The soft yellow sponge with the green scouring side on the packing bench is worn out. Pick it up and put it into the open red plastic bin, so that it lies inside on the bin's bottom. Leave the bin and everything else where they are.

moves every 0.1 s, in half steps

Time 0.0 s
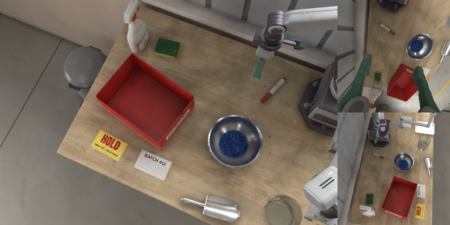C572 R553790381500600500459500409100

hold
R497502502500504500500
R494506505500508500500
R489512508501514502500
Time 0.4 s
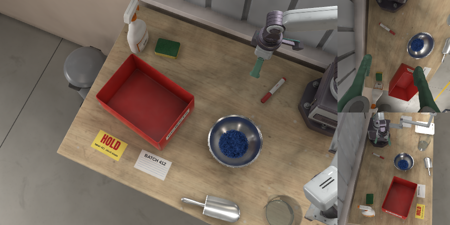C572 R552791382500600500455500411100

R484516512502520503500
R479520515501526504500
R475526520502532506500
R474528522502536506500
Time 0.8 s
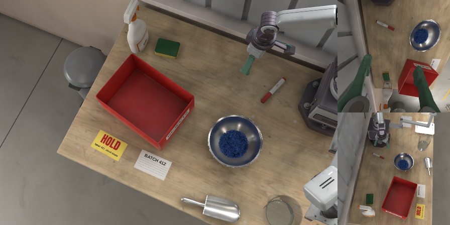C572 R547796386497600501437499422100

R474526522502536506500
R471524521500536507500
R471526521500536507500
R471526521500534507500
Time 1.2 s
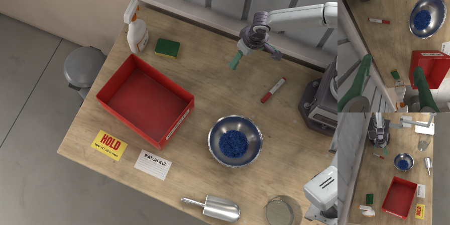C572 R541802390493600503419496442100

R471528521500534507500
R471528521499536508500
R472528520499536508500
R472526520497536507500
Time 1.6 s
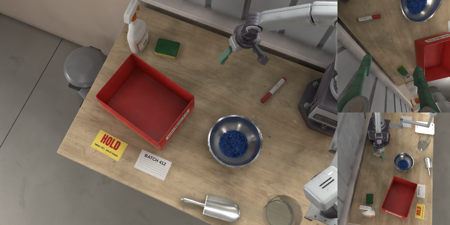C572 R535808395488599505407490466100

R472526520497534507500
R471528521499534508500
R471528521497536510500
R472530523496536508500
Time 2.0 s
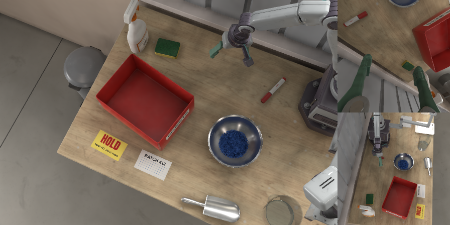C572 R528814399484599506402484492100

R470530524496534508500
R469528522496534508500
R471526521497536510500
R471526521495536511500
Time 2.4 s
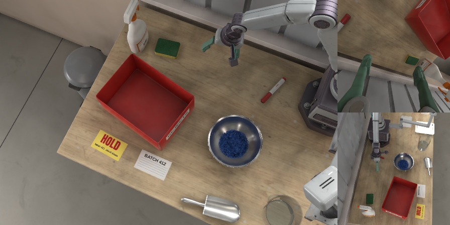C572 R522820404480598507404479519100

R471528521494534509500
R471528521494534509500
R471528521494534509500
R471526521494534509500
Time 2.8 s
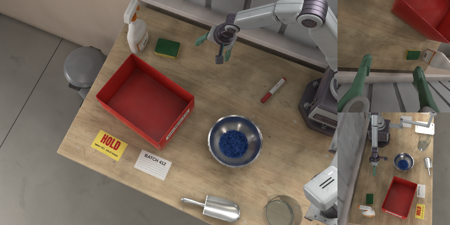C572 R515826408476597508414474544100

R472526520493534510500
R472526520493534510500
R472526520491534509500
R472528520491534509500
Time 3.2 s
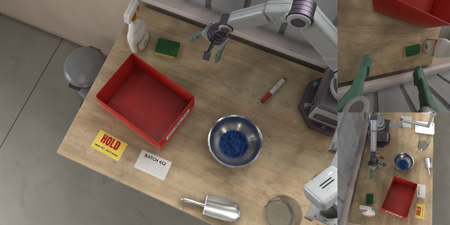C572 R509832413472595509430473566100

R471528521493534510500
R472528523491534511500
R472528523490532510500
R474528522490532510500
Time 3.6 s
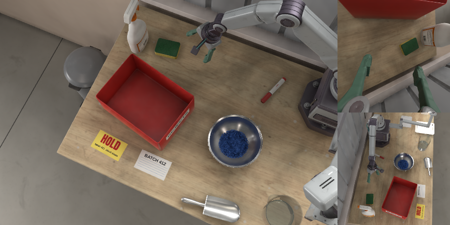C572 R503839418467594510451474583100

R472528520490534510500
R472526520490534510500
R471526521488532511500
R471528521488532511500
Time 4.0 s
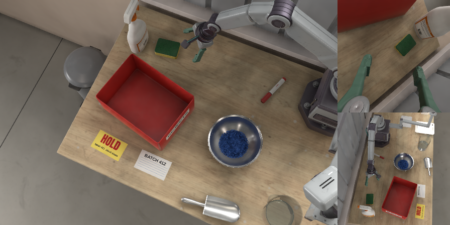C572 R497845422463592511475479595100

R471528521488534511500
R471528521488532511500
R472528523488532511500
R474528522488532511500
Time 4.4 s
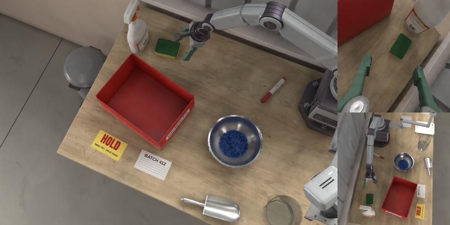C572 R491851427459590512501487599100

R474526522485532511500
R474524519487530509500
R477522516490524510500
R482516513493518507500
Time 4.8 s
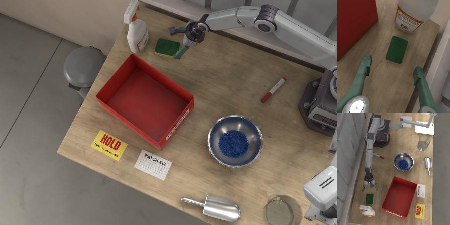C572 R486856430455589512521497598100

R485512511494514505500
R492508506495508504500
hold
hold
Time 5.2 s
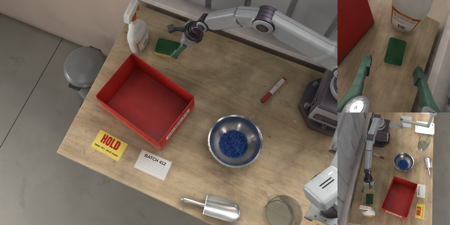C572 R484857432454588512526500596100

hold
R496504501
R493510500
R490516503
R489522505500502500500
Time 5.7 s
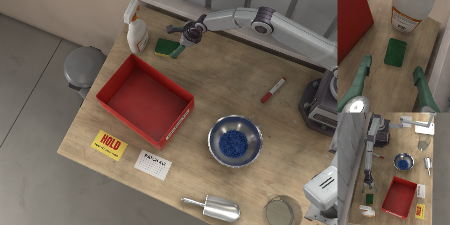C572 R483859432454588512526500597100

R486530508
R481536509
R480538510
R480538507
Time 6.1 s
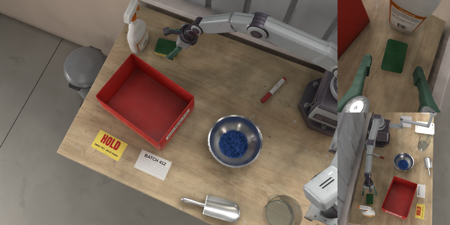C572 R479866434455588513527500596100

R480536507
R479534508500502500500
R482530506
R486526505
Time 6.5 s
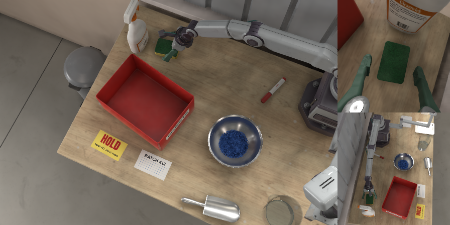C572 R475873435455588513528500596100

R491520504
R492514503
R496508501
hold
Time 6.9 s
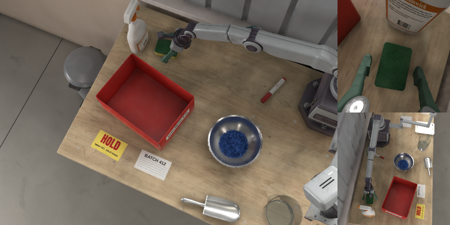C572 R473877436455588513528500596100

hold
R500500500500500500460
R500500500500500500460
R501500502500500500460
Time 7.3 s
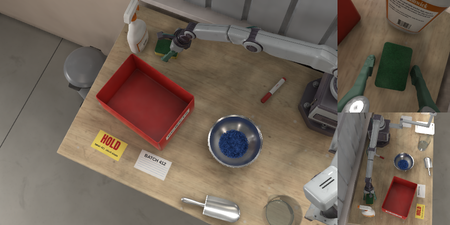C572 R473877435455588513528500596076

R501500502500500500478
R500500500
hold
hold
hold
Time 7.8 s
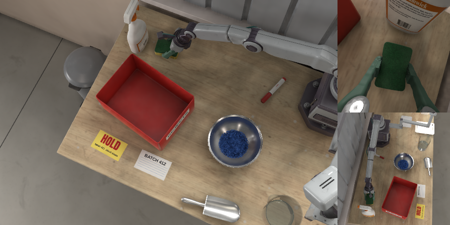C572 R473877436455588513528500596054

R500492500
R503482500
R506470501
R507462500
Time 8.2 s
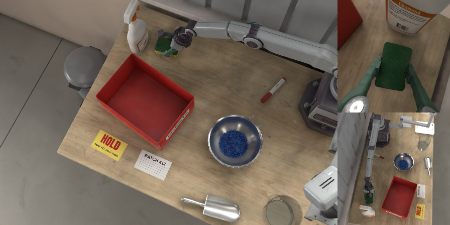C572 R474873436455588513528500596054

R509452496
R508442494
R509438491
R510440490502498499500
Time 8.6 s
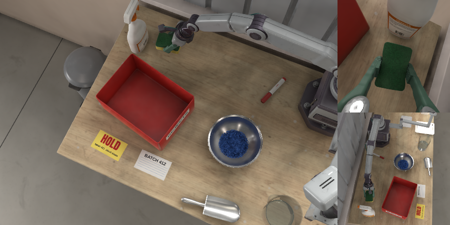C572 R476860434455588513528500596054

R509442489502494499500
R506442488502492499500
R505442486500492497500
R504442482500492497500
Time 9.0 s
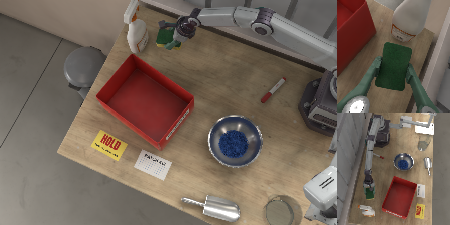C572 R477847431455588512523499597054

R502442479502490499500
R500442476502488499500
R497446468500486497500
R495450462500486497500
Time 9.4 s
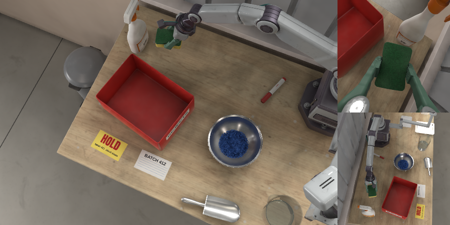C572 R477835425455589508513497599054

R493456456502486499500
R492464451502486499500
R490472445500486497500
R488480442500486497500
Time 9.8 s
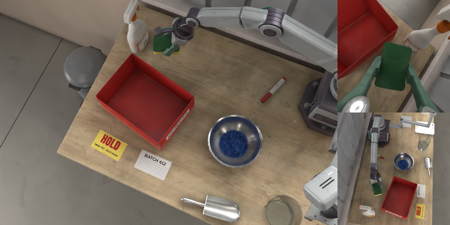C572 R475828414456589505503496600054

R484486440502486499500
R482490441503484498500
R480494442502486499500
R480498442502486499500
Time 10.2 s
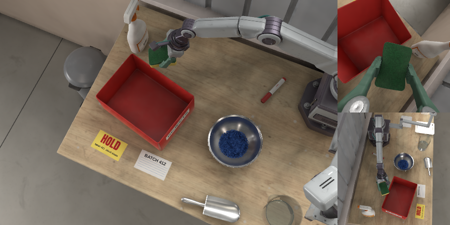C572 R472826401456590502492494600054

R482498441502486499500
R483500443502488499500
R482502444500490500500
R479504441500490500500
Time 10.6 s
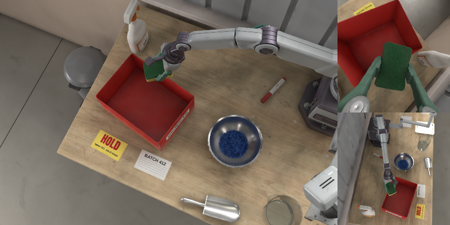C572 R468826389457590499483493598054

R479506441502492499500
R479510441502492499500
R480514442
R480518445500496500500
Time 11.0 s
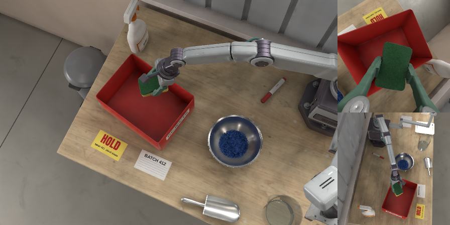C572 R464829376458591498479493597054

R484528450
R487538458
R492542471
R494538485
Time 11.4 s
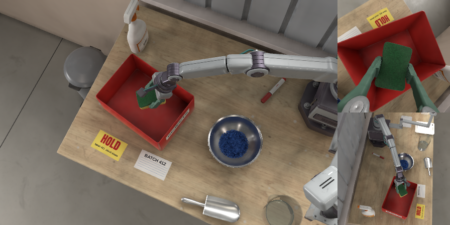C572 R461837368458591497478492597054

R497530492
R499522496
R500512500
R500504500
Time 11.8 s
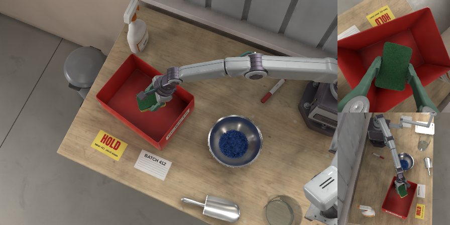C572 R461841368458591497478493597054

hold
hold
R500506500
R500514500
R500522500
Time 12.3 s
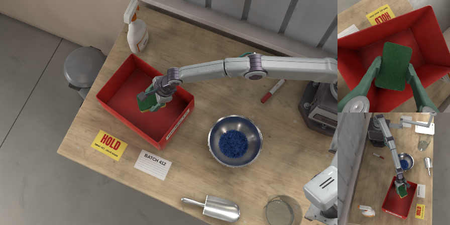C572 R461843368458591497478493597054

R500526500
R500534500
R502542499
R502544499
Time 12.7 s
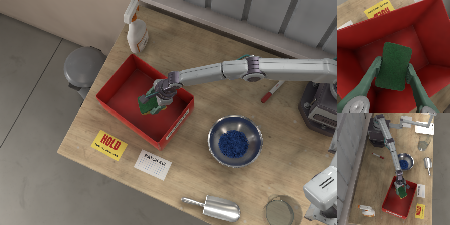C572 R461851368458591497478493597054

R502546499
R500546500
R500544500
R498544501
